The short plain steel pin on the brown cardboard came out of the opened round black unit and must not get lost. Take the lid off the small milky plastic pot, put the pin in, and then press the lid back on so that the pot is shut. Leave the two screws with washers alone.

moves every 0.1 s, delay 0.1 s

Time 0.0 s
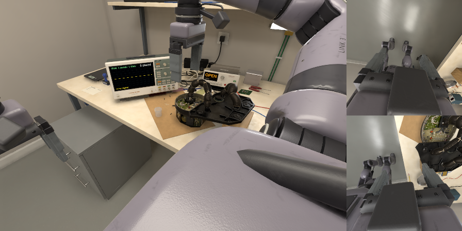C537 R509542357500600500558500581094e574507334 L436562287500600499557500582094e408522222

hold
R500500501500501500500
R501501506500504502500
R503504514500509505500
R505507523500516508500
R506511530500521510500
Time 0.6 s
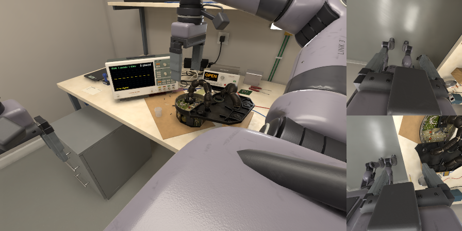C537 R509542359497600500563502577094e575509335 L436562287500600500557500582094e408522222

R506517535499526511500
R504523539497529511500
R499529540495530511500e496546512
R492534538494530510500e490550512
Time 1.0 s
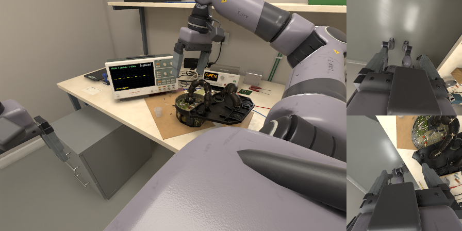C537 R512549374482598502585515550094e578524338 L436562287500600500557500582094e408522222

R484538534493529509500e482549514
R477538530493527507500
R468535524493524506500
R465531518494521504500
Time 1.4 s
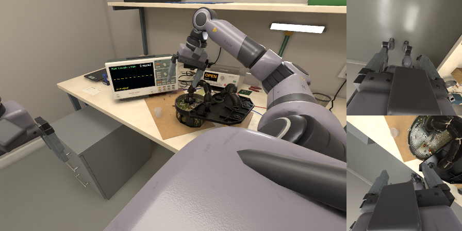C537 R508563387470595502595529514094e571544343 L436563287500600500557500582094e408522222

R465525513496517502500
R468518508497513501500
R473512505498509501500
R482507503499506501500
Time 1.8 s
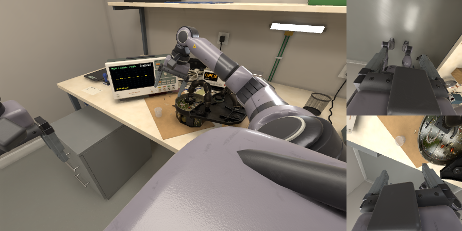C537 R493576394467594503592533482094e558554347 L436563287500600500557500582094e408522222

R491504501
hold
R500500500
hold
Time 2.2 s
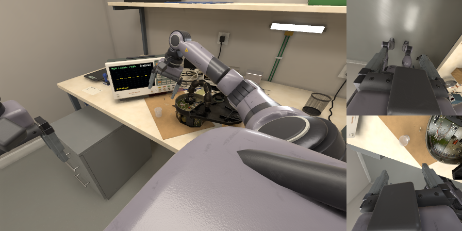C537 R488578395466594504591534476094e553556348 L436563287500600500557500582094e408522222

hold
R498506505499503497466 L502503504504503501478
R495512510498507493500 L504506509509506502500
R491518513497511491500 L505509513512508503500
R490520516497512490500 L505510515514509504500
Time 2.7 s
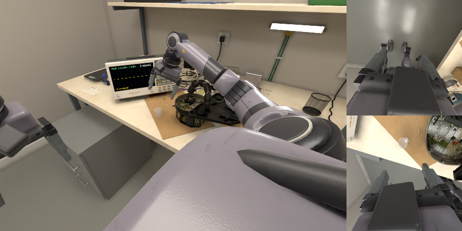C537 R487580397470595504591529472094e549557349 L437564289499600506561496579094e407523222

R491522517497513489500 L506510516516510504500
R491522517498513489500 L506510516516511504500
R491520516498513489500 L507510515515511504500
R493518514498512489500 L508509515515510504500
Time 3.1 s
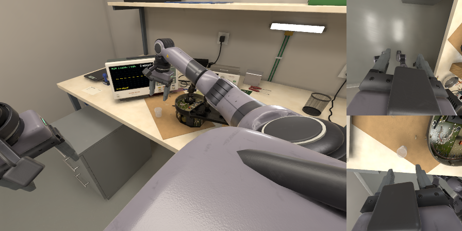C537 R483589404486599502588513454060e535556350 L439568295496596527572484567072e404526219

R494517512499510491500 L507509515515510504500
R494518510499507494500 L507508515516510504500
R496518507500504497500 L508509515516510504500
R498517504 L508509515515510504500
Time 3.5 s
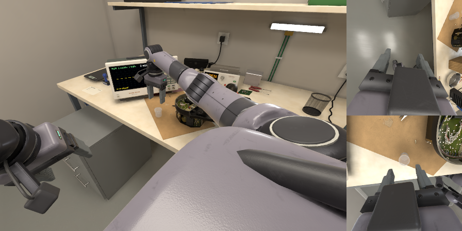C537 R480597409499600500581501441060e519551349 L443572302496587548582475551072e402531217

R500511502 L508508515515510504500
L508508515515510504500
R500500500500500500500 L507507513514510503500
L507507512513509503500
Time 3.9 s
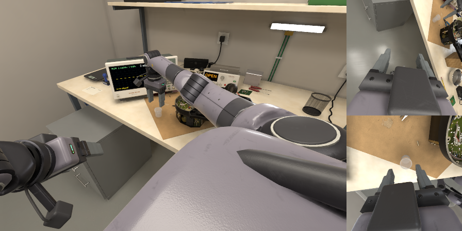C537 R480602410500600500580500440060e517552348 L446576308501574567590471532072e400537215

L505505509510506502500
L504504506507504502500
hold
L501500501501501500500
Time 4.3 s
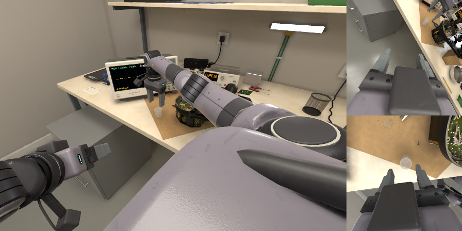C537 R480602410500600500580500440060e517551348 L449578312506564577594470518072e400543214

L500500500
hold
hold
hold
R502507499
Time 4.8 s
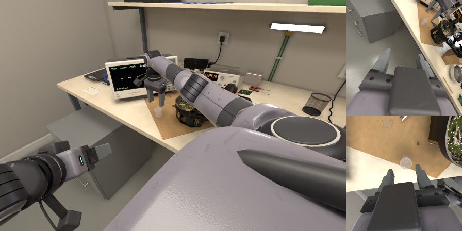C537 R480602410500600500580500440060e517551348 L449578312506563577594470517072e400543213

R504514499
R504518499
R501517499
R500515500
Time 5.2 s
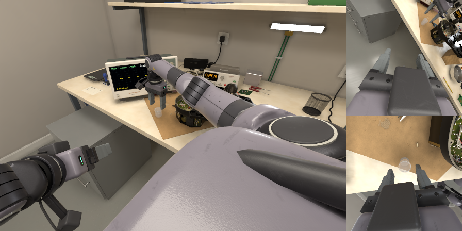C537 R481606409500600500580500440060e519554348 L449578312506563577594470517072e400543213

R500513500
R500508500
hold
hold
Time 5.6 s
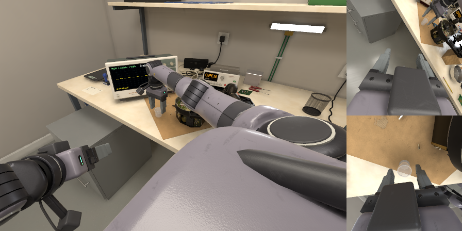C537 R481612409500600500580500440060e518556347 L449578312506563577594470517072e400543213

R500499500500500500468
hold
hold
hold
hold
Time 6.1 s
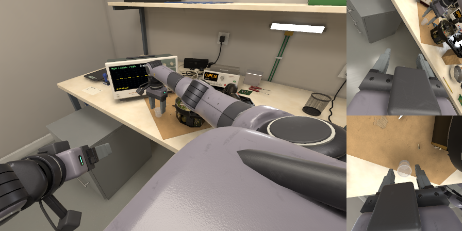C537 R481612409500600500580500440042e518556347 L449578312506563577594470517072e400543213

hold
hold
hold
R499488497 L502502504504503501500
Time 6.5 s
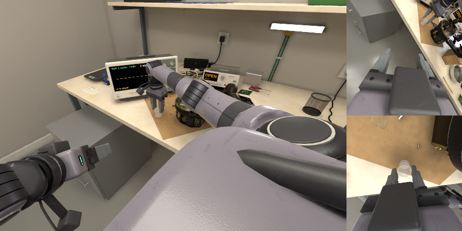C537 R481612409500600500580500440039e518556348 L449578312506563577594470517072e400543213

R499477493 L504504508508506502500
R498472486 L506506510511507503500
R497475479 L507507512514508504500
R495479466e523513500 L508508512515510504500
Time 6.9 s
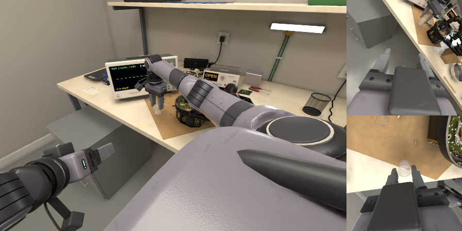C537 R481604407500600501580500440039e523556349 L451580315510555583595471508072e400548213

R493483455 L508507512515510504500
R493486449e526508500 L509507512514510504500
R493487448499500501500e525496502 L509507511514510504500e508533496
R493487448498500501500e522489504 L509507511514510504500e512537495
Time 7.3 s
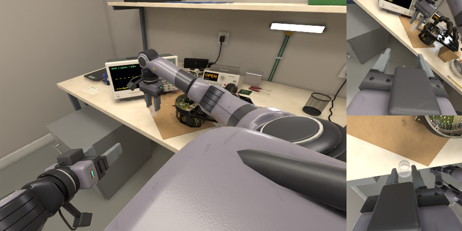C537 R478595390500600502580501440039e533560349 L454582320520538590596476488072e402558211

R492487447e516485504 L508508511514509503500e515537495
R492487448e510483504 L508507510514509503500e516532497
R492487448e505483504 L508507509515509504500e515525498
R492486449e500485503 L508505509515510504500
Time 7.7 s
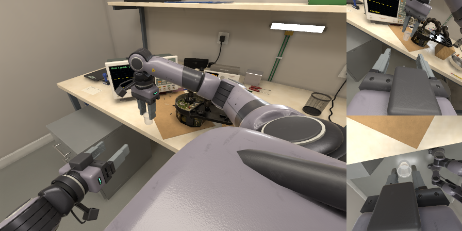C537 R475590368500600501580501440039e541555350 L458585324532520593594485470072e407572209

R492487451e496487503 L508505509514510504500
R493490459e492491502 L508506510511508503500
R493493466e492491502 L509507511508506502500
R493496474 L509504514505503501500
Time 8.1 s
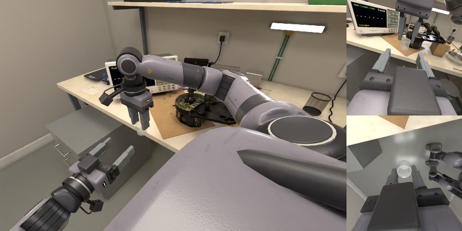C537 R471585349500600501580501440039e540550351 L462588328544503590590498456072e412577212

R492498481499500500500 L508502515e510497515
R495499489 L505500510
R498500496
hold
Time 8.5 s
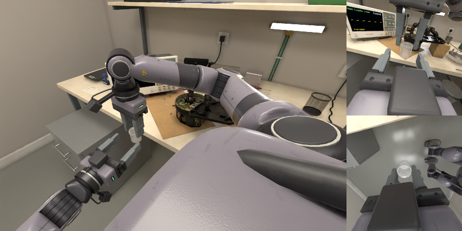C537 R469583340500600500580500440039e536548351 L465589334546499589589500454072e416577217

hold
hold
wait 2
L505501506
L509502512
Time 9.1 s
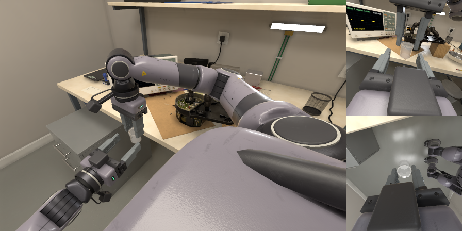C537 R468583340500600500580500440039e536548351 L465589334546500589589500454072e416577217

L512503514e511495516
L510503514
L509501513
L508501511
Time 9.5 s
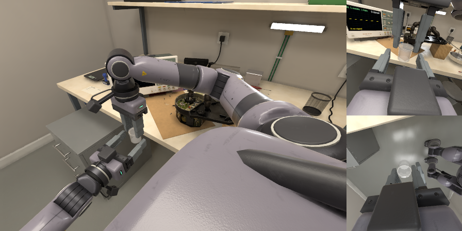C537 R469583340500600500580500440039e536548351 L469590339546500589589500454072e421575223

hold
hold
L499500500
L500500500500500500460
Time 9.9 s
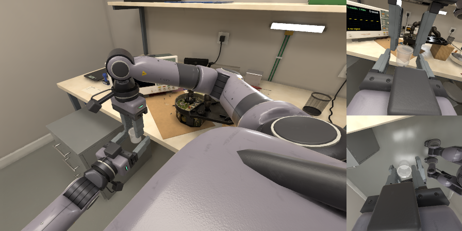C537 R468583340500600500580500440039e536548351 L471590342546500589589501454072e424575226

L500500500500500500460
L500500500500500500460
L500500500500500500461
hold
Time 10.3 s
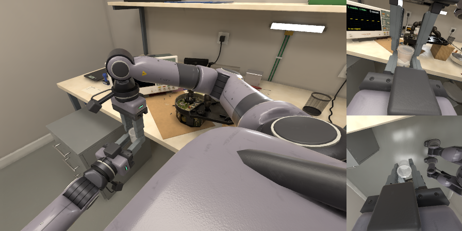C537 R469583340500600500580500440039e536548351 L471590342546500589589501454035e424575226

hold
hold
hold
R499494500e500494501
R500488501e499489501
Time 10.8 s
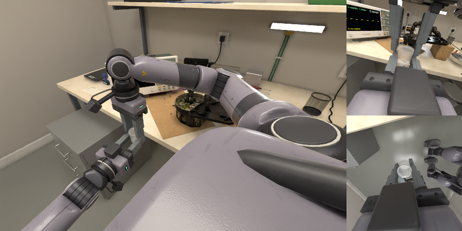C537 R469583340500600500580500440039e536548351 L471590342546500589589500454035e424575226

R502486504e501489501 L501500500500500500500
R506489509e507491501
R513497521e515496500
R519504531
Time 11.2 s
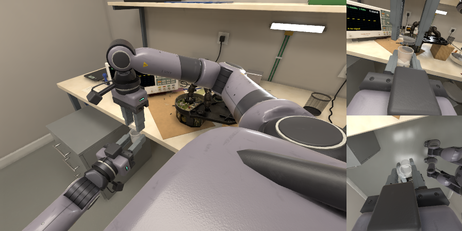C537 R470578343500600500580500440039e538544352 L471590342546500589589500454035e424575226

R522517535
R521528534
R520535532
R519537531
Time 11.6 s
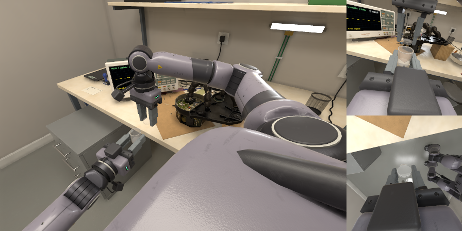C537 R479587357500600500580500440039e548545351 L471590342546500589589500454035e424575226

R519538531
R518537530
R517535528
R516533524
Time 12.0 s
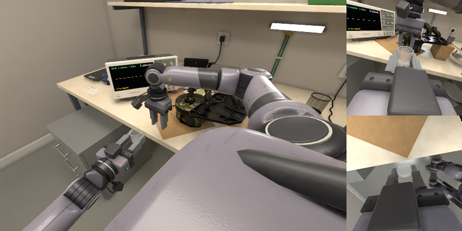C537 R487603370500600500580500440039e555547349 L471590342546500589589500454035e424575226

R512530518
R507526512
R503522505
R501518501
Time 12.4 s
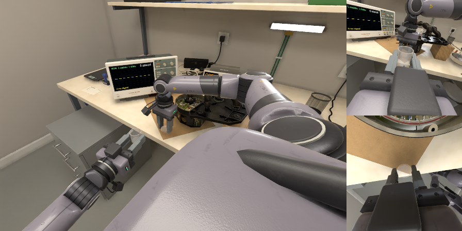C537 R492615377500600500580500440039e557550348 L471590342546500589589500454035e424575226

R500511500
hold
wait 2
R500501500
R500503500
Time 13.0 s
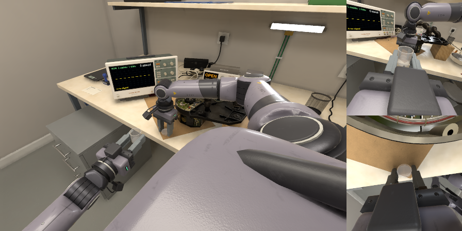C537 R492619377500600500580500440039e556551348 L471590342546500589589500454035e424575226

R500504500
R500504500
R500504500
R500500500
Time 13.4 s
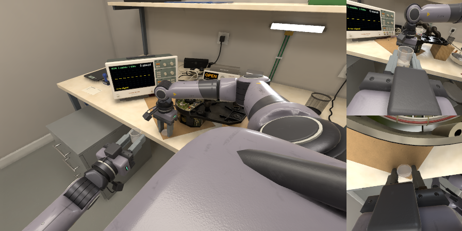C537 R492620377500600500580500440039e556551348 L471590342546500589589500454035e424575226

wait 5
R500500500500500500514
R500500500500500500513
hold
hold
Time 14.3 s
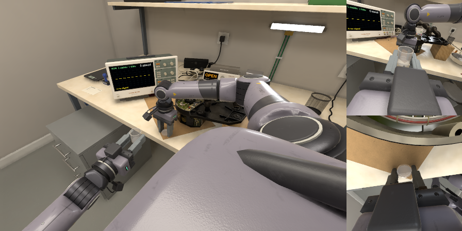C537 R492620377500600500580500440039e556551348 L471590342546500589589500454035e424575226

hold
hold
hold
hold
R500488501
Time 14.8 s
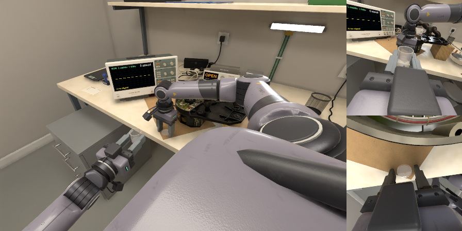C537 R492620377500600500580500440052e556551348 L471590342546500589589500454035e424575226

R500478504501500499465
R500479510505501496500
R500488516509501493500
R501495521512501490500
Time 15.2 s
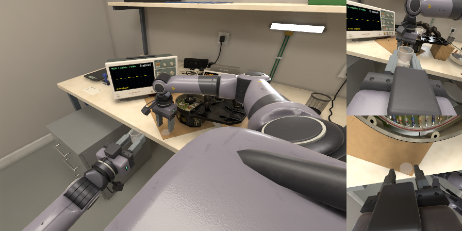C537 R492613380504600505580500439052e556550349 L471590342546500589589500454035e424575226

R502497525514502489500
R501497527515502489500
R501497527515502489500
R501497526514502489500
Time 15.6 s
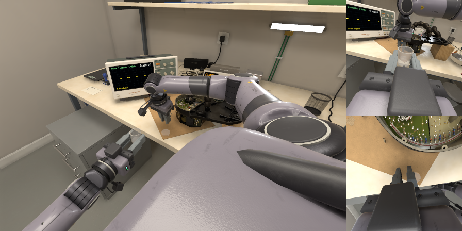C537 R493611390520595523578499437017e549551350 L471590342546500589589500454035e424575226

R501497526514502489500
R501497526515501489500
R502496524515501489500
R502497519513501490500
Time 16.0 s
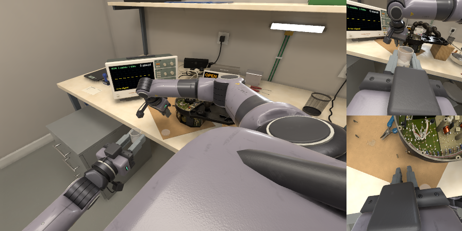C537 R493610401535584541576500435017e540553350 L471590342546500589589500454035e424575226

R501498515511501492500
R502500513507501495500
R503503513504501497500
R505507512
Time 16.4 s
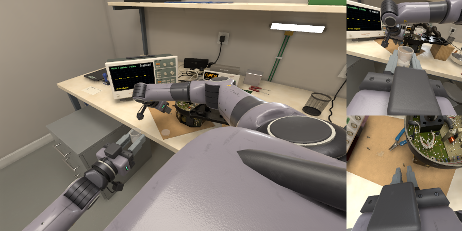C537 R494610407545574551575500434017e534554350 L471590342546500589589500454035e424575226

R504509509
R504506505
hold
hold
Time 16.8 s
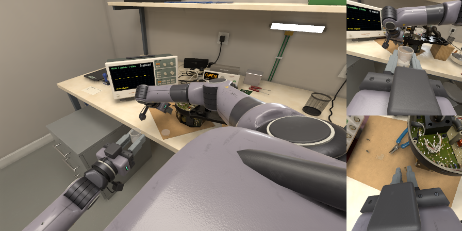C537 R496612411545573551575500434017e533555350 L471590342546500589589500454035e424575226

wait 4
R500501501
R502503502
R503504503500501500500
R504504503
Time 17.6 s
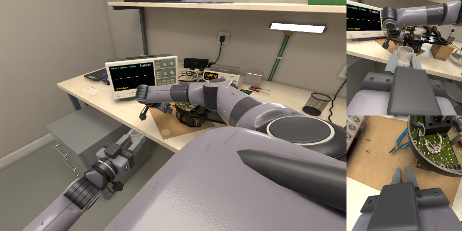C537 R496613411545573551575500434017e533555350 L471590342546500589589500454035e424575226

R502504503500501500500
R503504503
R503504503500501500500
R503504503
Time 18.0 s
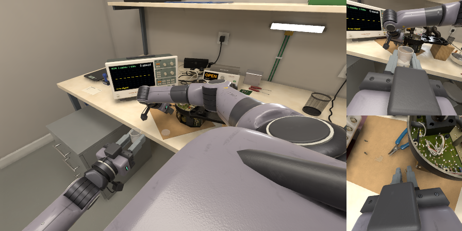C537 R498615412546573551574500432017e532556350 L471590342546500589589500454035e424575226

R502504503500501500500
R502505502
R501505501
R500505500
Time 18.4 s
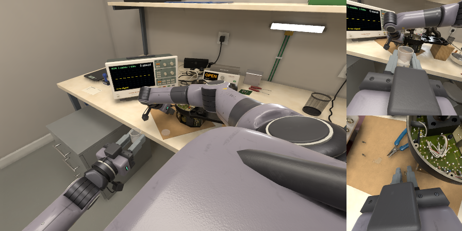C537 R499616413547573550573500431017e532557349 L471590342546500589589500454035e424575226

R500505500
R500504500
R500500500
hold
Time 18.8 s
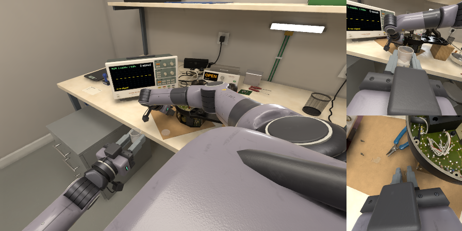C537 R499618414547573550573500431017e531558349 L471590342546500589589500454035e424575226

hold
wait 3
R501500501
R502500502500500500497
R502500502
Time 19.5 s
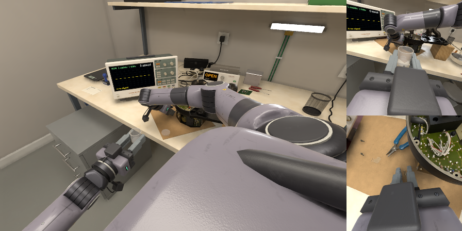C537 R499618414547573550573500431017e531557349 L471590342546500589589500454035e424575226

hold
hold
hold
hold
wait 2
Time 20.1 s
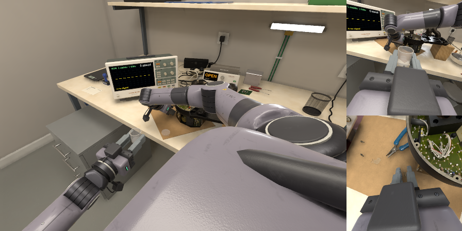C537 R499618414547573550573500431014e532557349 L471590342546500589589500454035e424575226

R500500500500500500497
hold
R500500500500500500497
hold
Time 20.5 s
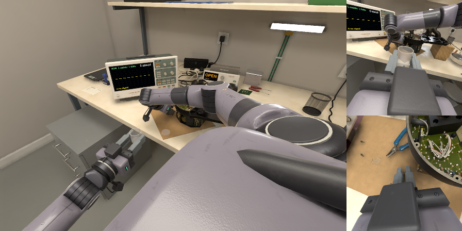C537 R499618414547573550573500431006e532557349 L471590342546500589589500454035e424575226

R500500500500500500497
hold
hold
hold
R495491495
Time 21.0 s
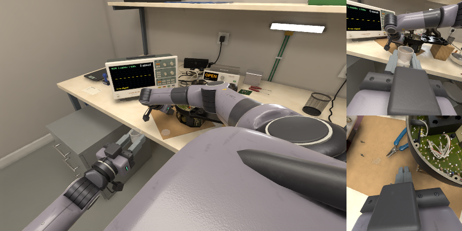C537 R500617414547573550573500431003e532557349 L471590342546500589589500454035e424575226

R491481490500500500507
R489475486
R490475483
R490472476
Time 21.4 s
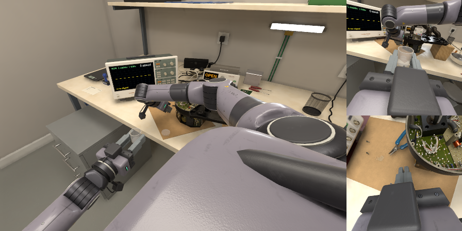C537 R496610409547573550573500432003e532555350 L471590342546500589589500454035e424575226

R491469468
R491467462
R491467459499501500500e502483503
R491467459e498480503
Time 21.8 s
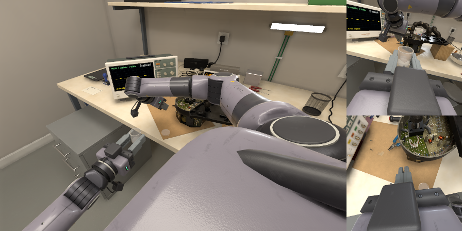C537 R491597396546573550573501432004e535551351 L471590342546500589589500454035e424575226

R491468460e494470503
R491468460e490457502 Le500500500
R491468459e488450499
R491474460497501501500e489459497
